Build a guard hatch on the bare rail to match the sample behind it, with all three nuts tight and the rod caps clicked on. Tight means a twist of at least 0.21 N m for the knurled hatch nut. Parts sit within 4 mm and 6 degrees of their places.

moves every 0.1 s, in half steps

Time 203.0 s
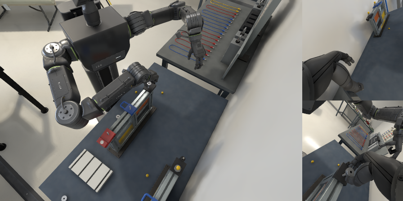C560 R500671377501600499555500584023t513522604i520557605m505557605r492534549l482534544e429643315 L558660404500600500455500589062t513498604i520424605m505423605r492467556l482467550e540642495

hold
hold
Rt499507498m500497499r499501499l500501499
hold
hold
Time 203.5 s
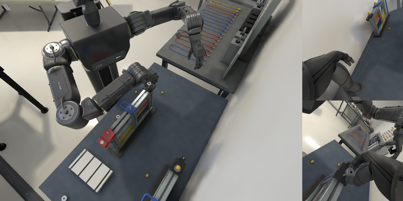C560 R500671377501600499555500584022t512522604i520557605m505557605r491535548l482535544e429643315 L558660404500600500455500589062t513498604i520424605m505423605r492467556l482467550e540642495

R498508501t501510498i499495499m500496498
R498516499i499494499m500495498
R496524499t502511497r500501499l500500499
R496524501500502500500
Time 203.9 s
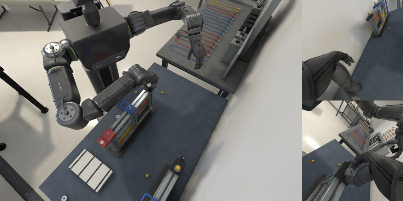C560 R500675377501600499555500584022t512523604i520557605m506556605r491536547l482535543e428645315 L558660404500600500455500589062t513498604i520424605m505423605r492467556l482467550e540642495

R498520501500512500500
R498514501500528500500
R496508499499558498500
R496504501499586498500
